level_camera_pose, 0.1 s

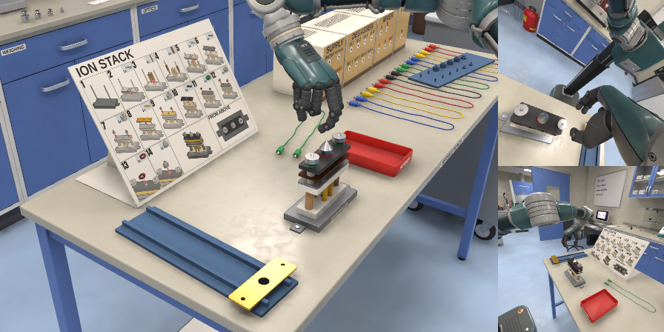R 113 419 889, -1 100 1, 70 1 -72, 36, tips 15 21 124, 24 72 125, 7 72 125, -10 40 66, -21 39 59. Base. Camera 636, 0 50 87, 100 0 0
R528605472499600501570501428036t500500500i500500500m500500500r500500500l500500500 B500500500

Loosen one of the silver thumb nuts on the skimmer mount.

R529608472500600501532501405036t500499500r499500501l500500501
